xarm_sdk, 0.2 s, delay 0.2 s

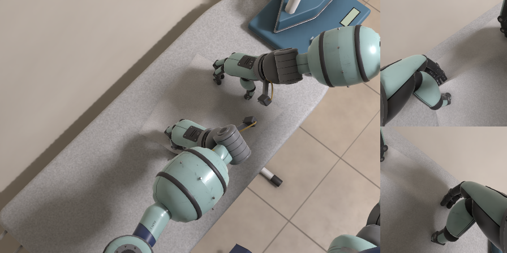R 530 -357 895, 0 1 -100, 100 9 0, 64, tips 15 7 124, 24 83 126, 6 87 125, -10 40 66. L 511 -169 894, 1 1 -100, -99 -10 -1, 26, tips 17 -33 122, 23 -76 125, 6 -72 124, -10 -42 58. Camera 202 273 2266, 23 -32 -92, -76 -65 4
right.set_servo_cartesian([530.2, -357.0, 894.6, 179.7, -0.7, 95.4])
right.set_gripper_position(563)
right.move_thumb(15.0, 6.6, 124.4)
right.move_index(23.7, 83.3, 125.6)
right.move_middle(5.9, 87.0, 125.0)
right.move_ring(-10.1, 40.0, 66.0)
left.set_servo_cartesian([511.0, -168.8, 893.7, -179.2, 0.3, -84.2])
left.set_gripper_position(234)
left.move_thumb(16.7, -32.8, 121.5)
left.move_index(23.1, -76.3, 124.8)
left.move_middle(5.7, -72.1, 123.5)
left.move_ring(-10.0, -42.1, 58.1)

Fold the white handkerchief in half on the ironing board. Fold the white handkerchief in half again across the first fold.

right.set_servo_cartesian([528.7, -357.2, 891.3, 180.2, -0.8, 95.5])
right.set_gripper_position(373)
right.move_thumb(14.9, 12.2, 124.4)
right.move_index(23.7, 75.2, 125.6)
right.move_middle(6.0, 80.9, 124.9)
right.move_ring(-10.1, 40.0, 66.6)
left.set_servo_cartesian([509.3, -168.9, 890.2, -179.6, 0.5, -84.3])
left.set_gripper_position(0)
left.move_thumb(17.0, -45.1, 118.7)
left.move_index(22.6, -58.7, 122.6)
left.move_middle(5.7, -59.0, 122.1)
left.move_ring(-10.0, -42.8, 56.6)
